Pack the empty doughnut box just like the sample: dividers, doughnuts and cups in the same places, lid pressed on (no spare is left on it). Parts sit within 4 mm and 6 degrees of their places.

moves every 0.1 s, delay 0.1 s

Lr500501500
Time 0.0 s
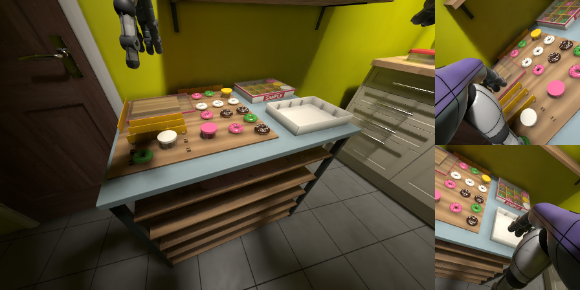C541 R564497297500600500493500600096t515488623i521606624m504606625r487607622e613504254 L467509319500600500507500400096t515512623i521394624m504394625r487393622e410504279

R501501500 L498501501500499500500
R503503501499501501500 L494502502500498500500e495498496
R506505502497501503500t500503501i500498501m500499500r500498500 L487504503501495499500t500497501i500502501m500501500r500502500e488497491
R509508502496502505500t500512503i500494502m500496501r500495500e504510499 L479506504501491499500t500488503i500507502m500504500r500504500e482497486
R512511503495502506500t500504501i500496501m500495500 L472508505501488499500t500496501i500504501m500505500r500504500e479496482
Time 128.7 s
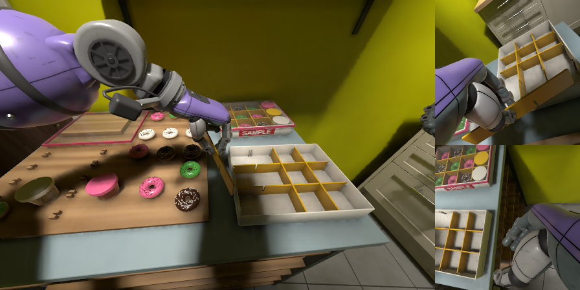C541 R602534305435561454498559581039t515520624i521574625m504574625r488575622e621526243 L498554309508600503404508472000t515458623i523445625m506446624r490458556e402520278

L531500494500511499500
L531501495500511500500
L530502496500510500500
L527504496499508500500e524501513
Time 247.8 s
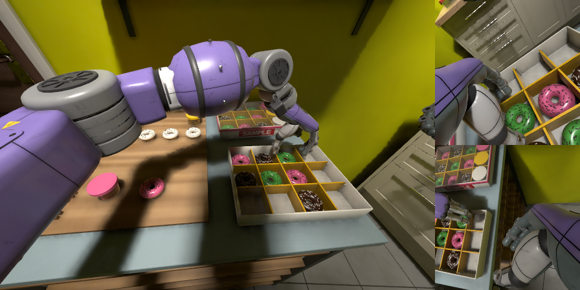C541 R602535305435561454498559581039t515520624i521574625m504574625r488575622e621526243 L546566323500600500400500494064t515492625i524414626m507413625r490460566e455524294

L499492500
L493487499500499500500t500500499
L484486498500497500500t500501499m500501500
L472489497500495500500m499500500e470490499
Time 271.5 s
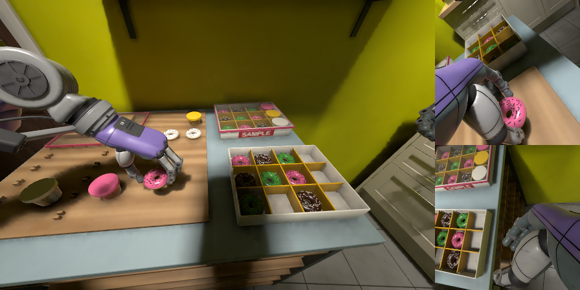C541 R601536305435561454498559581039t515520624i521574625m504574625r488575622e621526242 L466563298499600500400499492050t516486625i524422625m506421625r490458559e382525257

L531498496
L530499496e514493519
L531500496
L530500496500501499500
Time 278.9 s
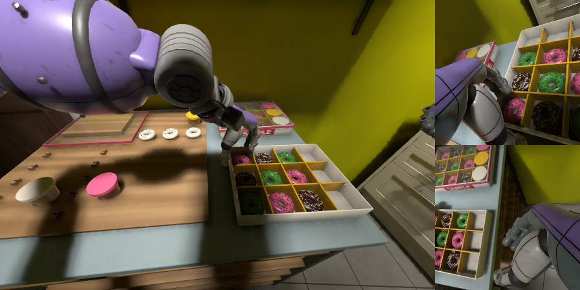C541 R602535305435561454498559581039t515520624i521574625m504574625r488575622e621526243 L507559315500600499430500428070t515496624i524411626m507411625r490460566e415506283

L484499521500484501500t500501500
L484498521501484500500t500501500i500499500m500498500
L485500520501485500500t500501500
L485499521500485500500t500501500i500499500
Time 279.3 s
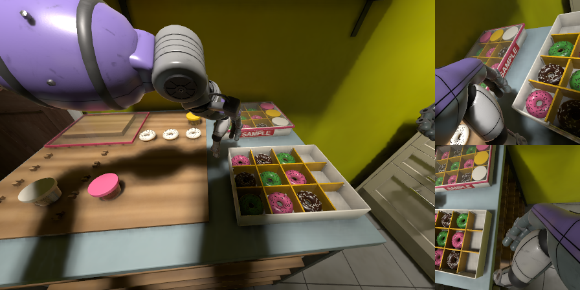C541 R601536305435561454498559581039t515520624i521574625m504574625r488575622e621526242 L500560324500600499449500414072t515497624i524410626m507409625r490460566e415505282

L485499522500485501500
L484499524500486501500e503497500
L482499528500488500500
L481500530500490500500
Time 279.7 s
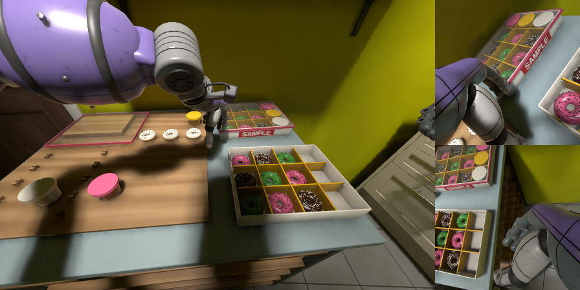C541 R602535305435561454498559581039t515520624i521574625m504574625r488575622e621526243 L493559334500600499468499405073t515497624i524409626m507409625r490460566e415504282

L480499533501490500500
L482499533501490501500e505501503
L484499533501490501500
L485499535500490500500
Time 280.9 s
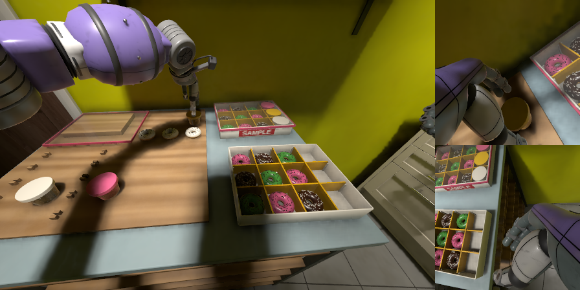C541 R602534305435561454498559581039t515520624i521574625m504574625r488575622e621526243 L474560375500600499508499400073t515497624i524409626m507409625r490460566e430512290

L498503504
hold
L500501500500499500500
hold
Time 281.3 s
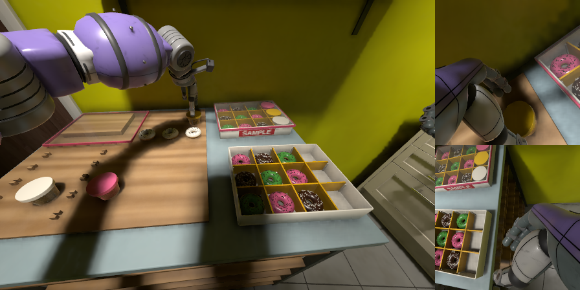C541 R602534305435561454498559581039t515520624i521574625m504574625r488575622e621526243 L473561376500600500508500400073t515497624i524409626m507409625r490460566e431512291

hold
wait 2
L500502500m500501500
L500504500500501501500
L500506500
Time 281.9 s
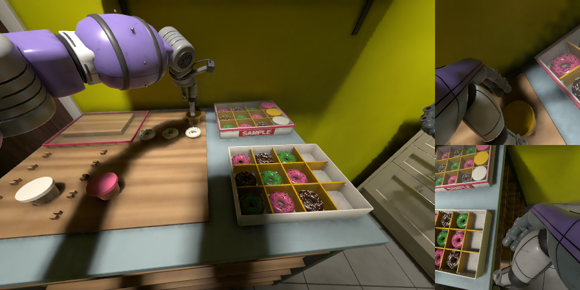C541 R602534305435561454498559581039t515520624i521574625m504574625r488575622e621526243 L473562376500600499508499400073t515497624i524409626m507409625r490460566e431513291

L501505499
L500506499
L499506500
L499507500
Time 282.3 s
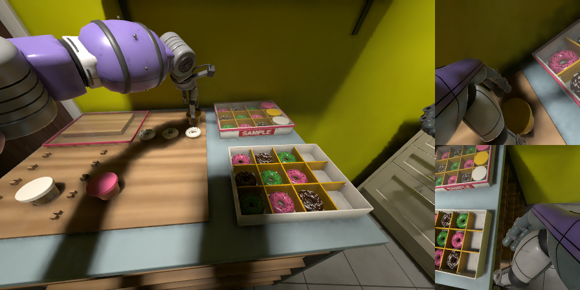C541 R602534305435561454498559581039t515520624i521574625m504574625r488575622e621526243 L474564376499600500508500400073t515497624i524409626m507409625r490460566e431514291

L500506500
L500506500
L500505500
hold
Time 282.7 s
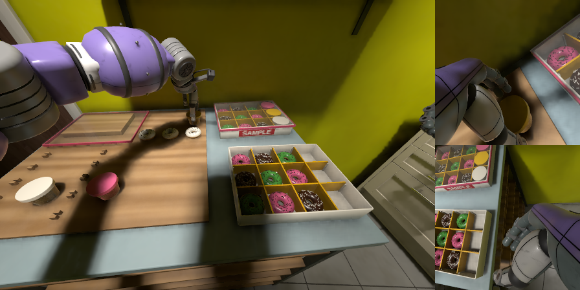C541 R602534305435561454498559581039t515520624i521574625m504574625r488575622e621526243 L474567376499600499508499400073t515497624i524409626m507409625r490460566e430515291

L500501500
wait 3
Lt500494500i500505500m500506500
Lt500488500i500510500m500511500
Li500511500m500511500
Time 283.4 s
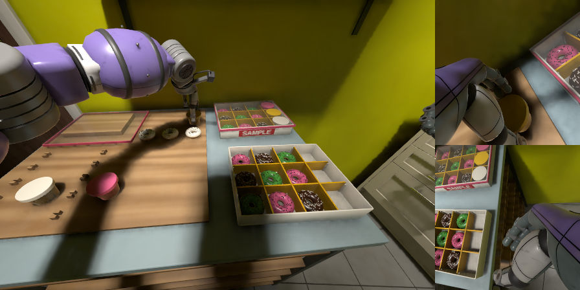C541 R602534305435561454498559581039t515520624i521574625m504574625r488575622e621526243 L474567376499600499508499400062t515492624i524414626m507415625r490460566e430515291

Lt500497500i499501500m500501500
Lt500494500i499501500m500502500r500500497
hold
Lt500493500i500503500m500504500r500500497
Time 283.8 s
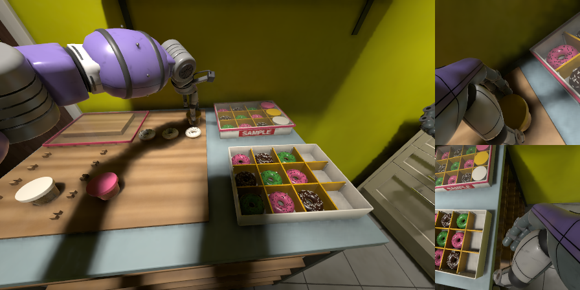C541 R602534305435561454498559581039t515520624i521574625m504574625r488575622e621526243 L474567376499600499508500400055t515487625i523418626m507418625r490459563e430515291

Li500504499m500505499r500500497
Lt500493499m500506499
Li500503500r500500497
Lr500499497
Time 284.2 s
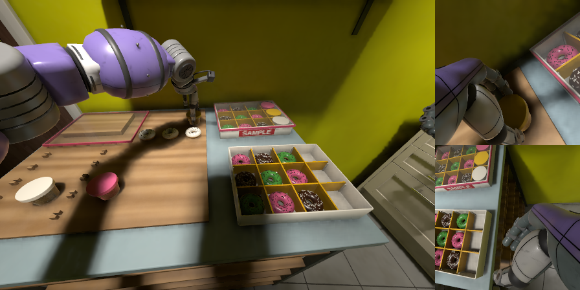C541 R602534305435561454498559581039t515520624i521574625m504574625r488575622e621526243 L474567376499600499508500400054t515488624i524419625m507419625r490459560e430515291

L500499500
L500496500
L500492500e501494499
L500487500
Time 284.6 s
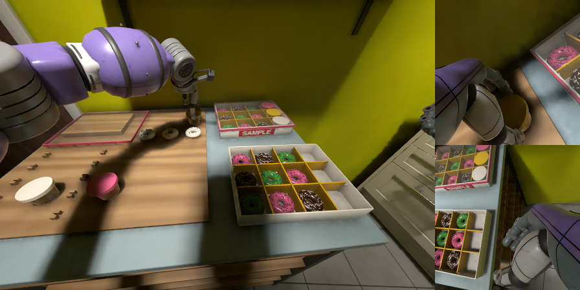C541 R602534305435561454498559581039t515520624i521574625m504574625r488575622e621526243 L473566376499600500508500400054t515488624i524419626m507419625r490458558e431514291

L502483496
L504478491500502500500
L507482484500503500500
L509489478500504500500e486488492
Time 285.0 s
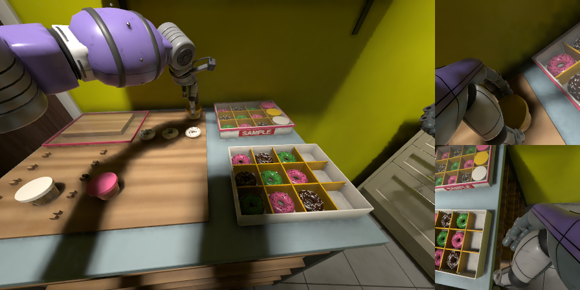C541 R602534305435561454498559581039t515520624i521574625m504574625r488575622e621526243 L475558373499600500506500400054t515488624i524419626m507419625r490458558e429510289

L511496473500505499500
L511498473500505499500
L511499474500505500500
L511498475500505500500e490491493
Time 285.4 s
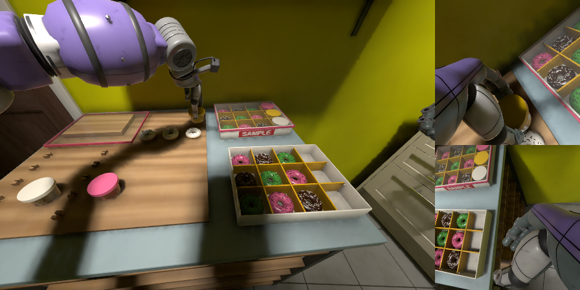C541 R602535305435561454498559581039t515520624i521574625m504574625r488575622e621526242 L480557362500600501498501400054t515488624i524419626m507419625r490458558e422507286

L511498474499505500500
L512498474499505500500
L513498475499505500500
L515498476499505500500
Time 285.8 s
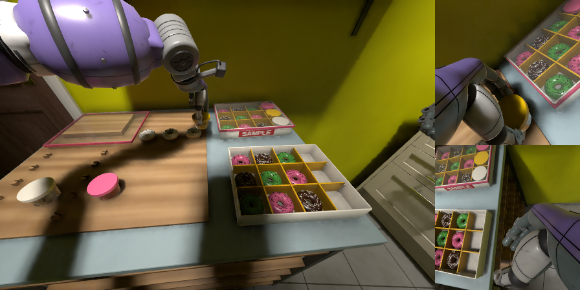C541 R602535305435561454498559581039t515520624i521574625m504574625r488575622e621526242 L485556351500600500491500400054t515488624i524419626m507419625r490458558e419504284

L516499477500504499500
L517500478500504499500e502494498
L519500479499505500500
L521499480499505500500
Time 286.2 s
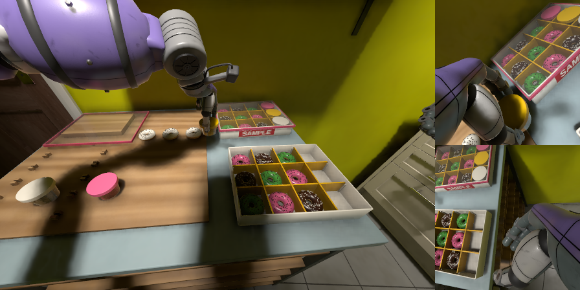C541 R602534305435561454498559581039t515520624i521574625m504574625r488575622e621526243 L492555341500600500484500401054t515488624i524419626m507419625r490458558e420502283

L522498480500504500500
L522499482500502500500t501493500r500499499
L524499483
L525499484500502500500
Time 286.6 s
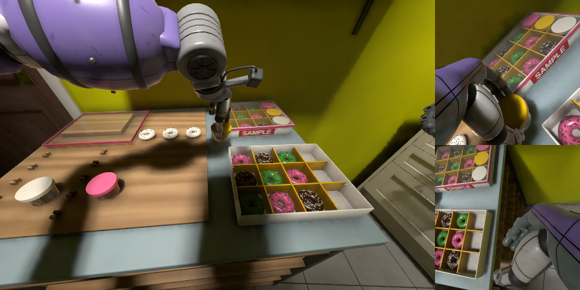C541 R602534305435561454498559581039t515520624i521574625m504574625r488575622e621526243 L502555333501600500481500402054t515488624i524419626m507419625r490458557e425500285

L525499485e518493503
L525499486499501500500
L526500487499501500500
L526500488500502500500e519507507
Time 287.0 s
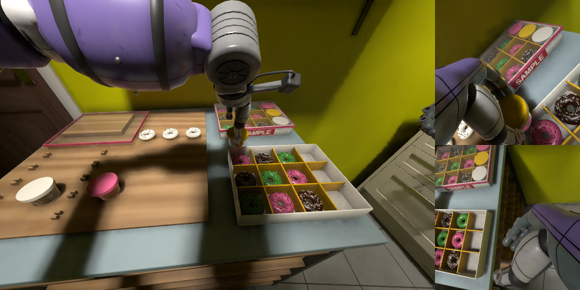C541 R602535305435561454498559581039t515520624i521574625m504574625r488575622e621526243 L513555327500600500479500402054t516488625i524419626m507419625r490458557e433498286

L526499489
L527500489500502499500
L528500490
L528501490500501500500
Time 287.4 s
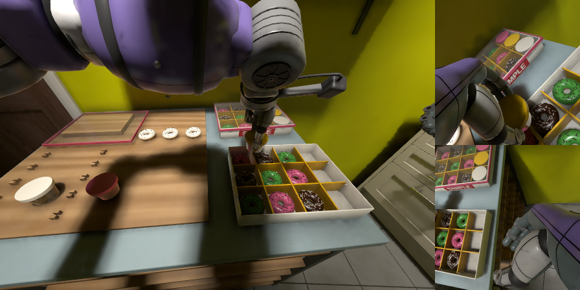C541 R602534305435561454498559581039t515520624i521574625m504574625r488575622e621526243 L524555322501600500476500403054t516488625i524419626m507419625r490458557e443500288

L527501490500501500500
L526501490500501500500
L526500490500502500500
L527500490e524509502
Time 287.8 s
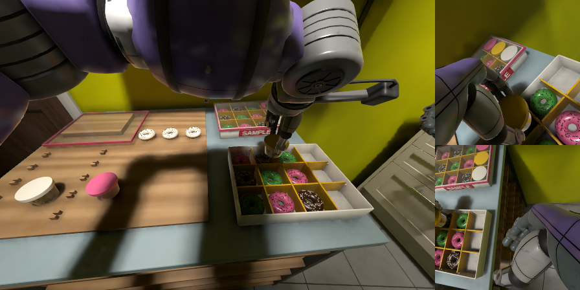C541 R602534305435561454498559581039t515520624i521574625m504574625r488575622e621526243 L536555318500600500474500403054t516488625i524419626m507419625r490458557e453500289

L527500490
L527501490501501500500
L526500489501502500500
L527499488
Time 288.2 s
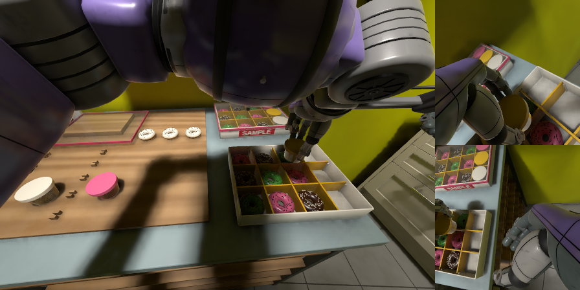C541 R602534305435561454498559581039t515520624i521574625m504574625r488575622e621526243 L547555314500600500473500404054t516488625i524419626m507419625r490458557e464503288

L527499489500501499500
L527499489500501499500
L525502491500502500500
L524507492
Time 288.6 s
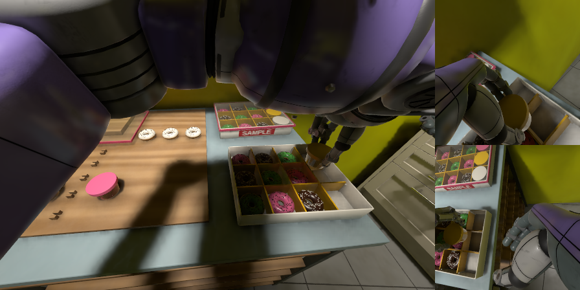C541 R602534305435561454498559581039t515520624i521574625m504574625r488575622e621526243 L559555309500600500471500404054t516488625i524419626m507419625r490458557e475504286

L518512494
L509516497
L502515500
L500510500
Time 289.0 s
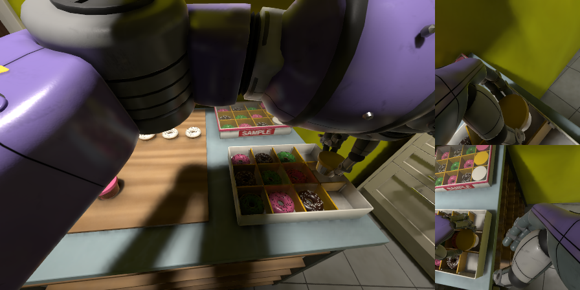C541 R602534305435561454498559581039t515520624i521574625m504574625r488575622e621526243 L563561308500600500470500405054t516488625i524419626m507419625r490458557e480508285

L500505499
hold
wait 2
L499501500
L499502500
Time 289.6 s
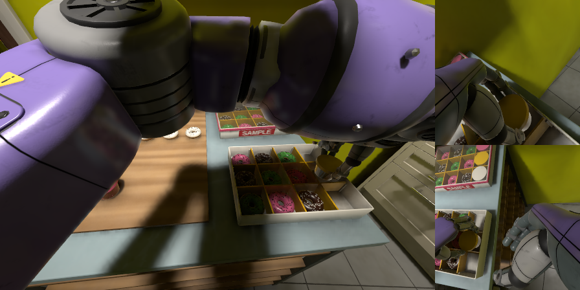C541 R602534305435561454498559581039t515520624i521574625m504574625r488575622e621526243 L563562307500600500470500405054t516488625i524419626m507419625r490458557e479508285

L500503500t499492499m500504499
L500503500
L500503499
L499503499
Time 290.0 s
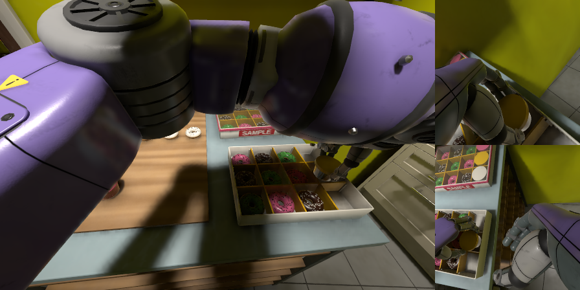C541 R602534305435561454498559581039t515520624i521574625m504574625r488575622e621526243 L563563307500600500470500405054t515487624i524419626m507418625r490458557e479509286

L499503499
L500504500
L500503500
hold
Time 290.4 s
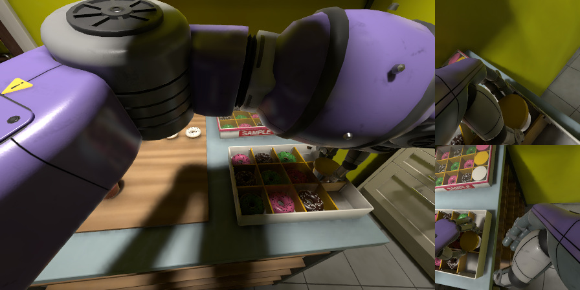C541 R602534305435561454498559581039t515520624i521574625m504574625r488575622e621526243 L563565307500600500470500405054t515487624i524419626m507418625r490458557e479510286

hold
L500500500t501494500
L500501500t501495500i499502500m500503500r500500501e499506502
L500502500t501496500i499501500r500501502
L500503500
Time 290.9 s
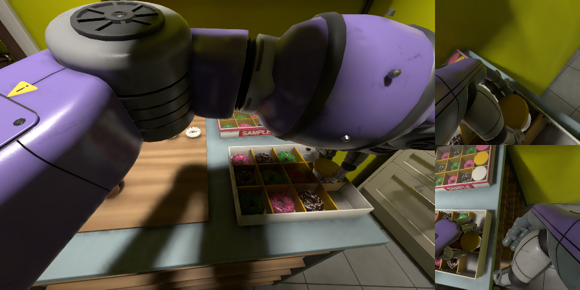C541 R602534305435561454498559581039t515520624i521574625m504574625r488575622e621526243 L563566307500600500470500405054t515488624i523419626m507418625r490458558e479511286

L501503500t500497500i500501500r500501502
Lm500502500r500500502
Lr500500502
Lr500500502
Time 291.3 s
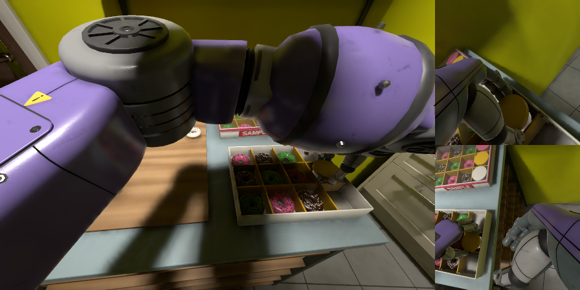C541 R602535305435561454498559581039t515520624i521574625m504574625r488575622e621526243 L563567307500600500470500405055t515488625i523418626m507418625r490459560e479512286

hold
Lt500498500i500500499
Lt500499500i500500499m500501500
Lt500501500i500499500m500499500r500500499
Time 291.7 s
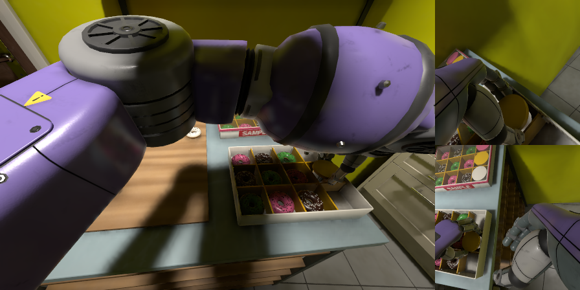C541 R602534305435561454498559581039t515520624i521574625m504574625r488575622e621526243 L563566307500600500470500405055t515488625i523418625m507418626r490459562e479512286

Lt500501500i500499501m500498500
Lt500502500i500498501m500498500
Lt500503500i500498500m500498500
Lt500502500m500498500r500500502
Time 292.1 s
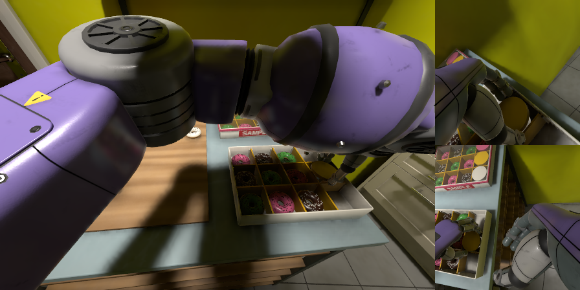C541 R602534305435561454498559581039t515520624i521574625m504574625r488575622e621526243 L563566307500600500470500405060t515491625i523416626m507416626r490459561e479512286

Lr500501503
Lr500501504
hold
Lr500500502
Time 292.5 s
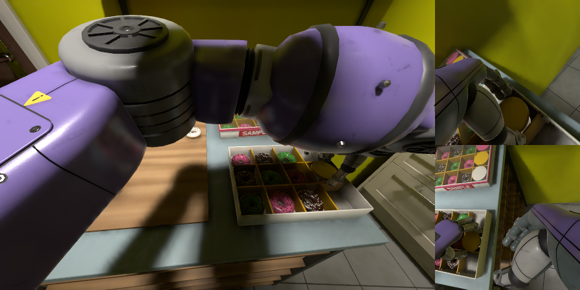C541 R602534305435561454498559581039t515520624i521574625m504574625r488575622e621526243 L563566307500600500470500405062t515491625i523415625m507415626r490460565e479512286

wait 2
L500499500
L500497500
L500496500
L500496500t500498500i500503500m499503500
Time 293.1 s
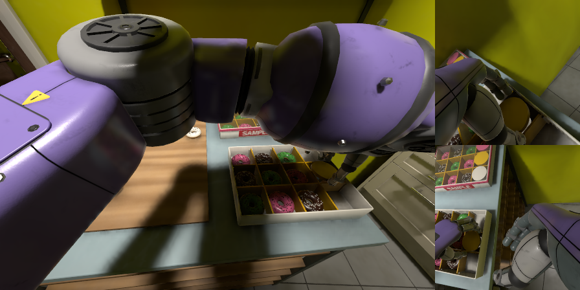C541 R602534305435561454498559581039t515520624i521574625m504574625r488575622e621526243 L563566307500600500470500405062t515491625i523415625m507415626r490460566e479512286

L498496500t500492500i500508500m499509500
L497497500t500488500i500512500m500512500e497495500
L497498500t500489500i500512500m500512500
L497499501t500490500i500512500m500512500
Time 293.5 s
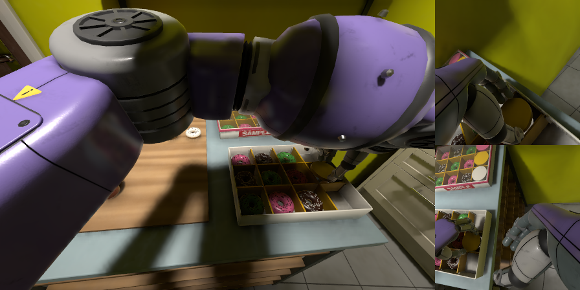C541 R601535305435561454498559581039t515520624i521574625m504574625r488575622e621526242 L562565307500600500470500405039t515481625i523427626m506427626r490460566e479511286

Lt500491500i500505500m500506500
L499500500t500497500i500504500m500504500
Lt500496500
Lt500499499i500503499m500503499r500500499
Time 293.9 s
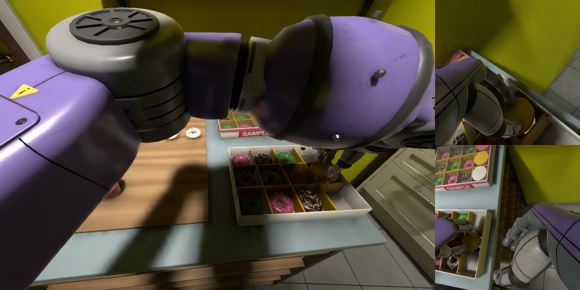C541 R602535305435561454498559581039t515520624i521574625m504574625r488575622e621526242 L562565307500600500470500405025t515474625i523434626m506434626r490460566e478511287

Lt500498500i500501500m500501500r500500501
L500501500r500500501
L501502500
hold
L500502500
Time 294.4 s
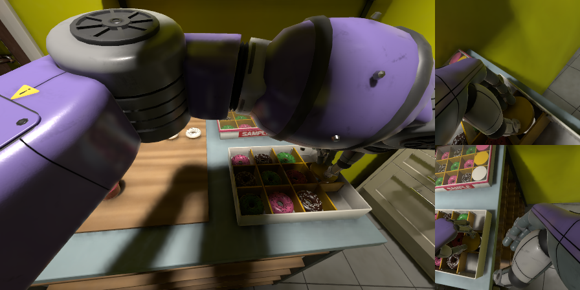C541 R602535305435561454498559581039t515520624i521574625m504574625r488575622e621526242 L562565307500600500470500405023t515472625i523435626m506435626r490460566e478511287

hold
L500500500
L500500500
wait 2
Lm500500499
hold
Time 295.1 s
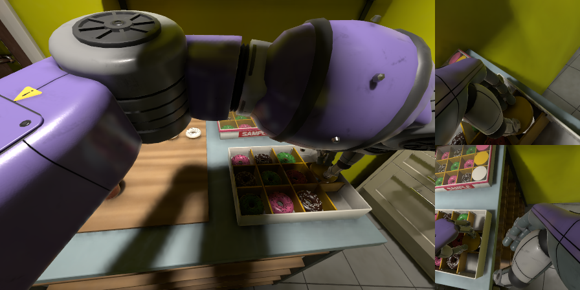C541 R601535305435561454498559581039t515520624i521574625m504574625r488575622e621526242 L562566307500600500470500405022t515472625i523435626m506435626r490460566e478511287

hold
hold
L500501500m500500501
hold
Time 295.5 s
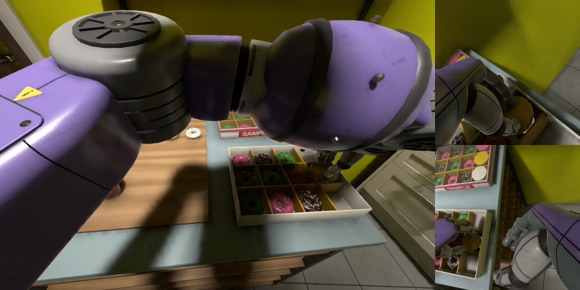C541 R601535305435561454498559581039t515520624i521574625m504574625r488575622e621526242 L562566307500600500470500405023t515472625i523435626m506435625r490460566e478511287

L500501500
L500502500
L501502500
L501501500t499500500m500499500
L501501500
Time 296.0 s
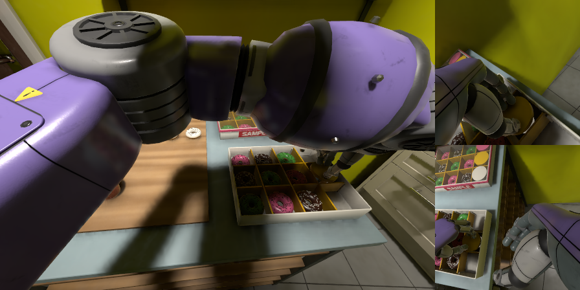C541 R602535305435561454498559581039t515520624i521574625m504574625r488575622e621526242 L562566308500600500470500405022t515472625i523435626m506435625r490460566e478511287

L502501500t499499499
hold
L502501500
hold
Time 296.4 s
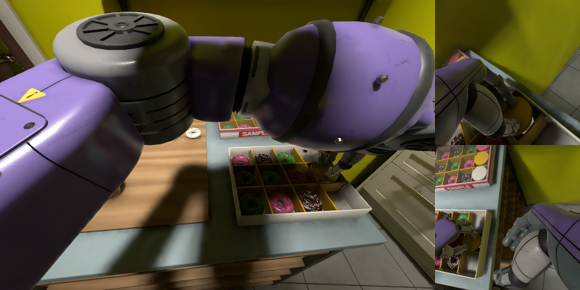C541 R602535305435561454498559581039t515520624i521574625m504574625r488575622e621526242 L563566307500600500470500405022t514471624i523435626m506435625r490460566e479511287

hold
hold
L501501500t501500501
hold
L501501500t501501501
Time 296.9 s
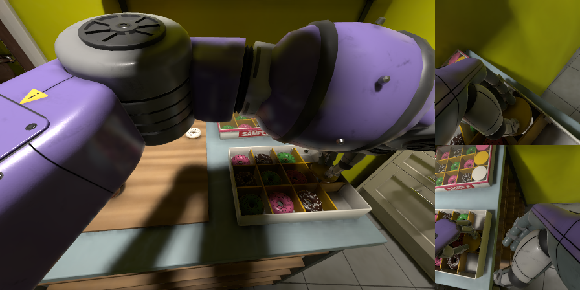C541 R602535305435561454498559581039t515520624i521574625m504574625r488575622e621526242 L563566307500600500470500405022t515471624i523435626m506435625r490460566e479512286

L501500500
L502501500
L502501500
hold
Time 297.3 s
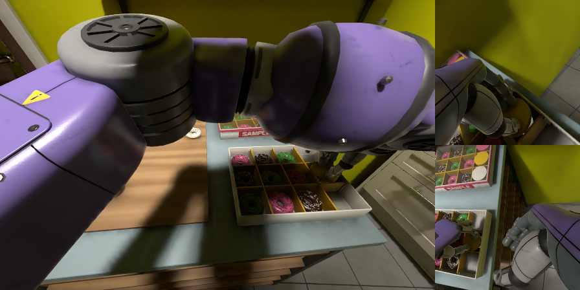C541 R602535305435561454498559581039t515520624i521574625m504574625r488575622e621526242 L563566308500600500470500405023t515472625i523435626m506434625r490460566e480512286

L501501500
Lt501500499
L501501500
hold
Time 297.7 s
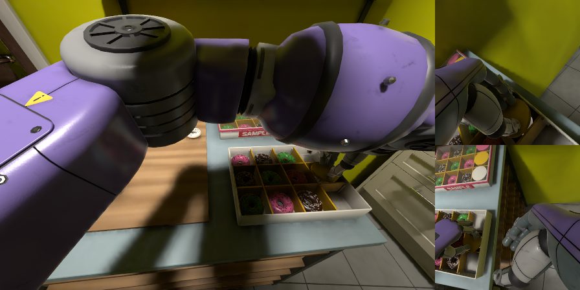C541 R601535305435561454498559581039t515520624i521574625m504574625r488575622e621526242 L564566308500600500470500405022t515472624i523435626m506434625r490460566e480512286

hold
L500499500
L500496500t500500501
L499492500t499501501i500498500m500499500
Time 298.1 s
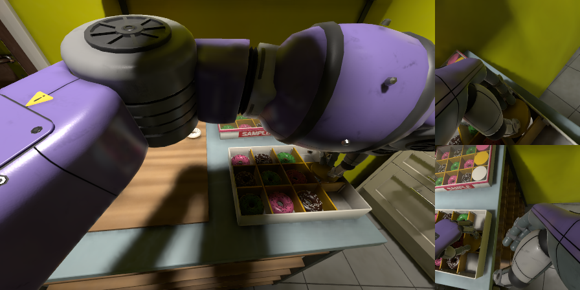C541 R601535305435561454498559581039t515520624i521574625m504574625r488575622e621526242 L564565307500600500470500405023t516472624i523435626m506434625r490460566e480512286

L494487501500502500500
L487485503500505500500t500502500i500497500m500498500
L475489504500509500500t500504500i500496500m500496500
L466495505500512500500t500502500i500499500m500498500
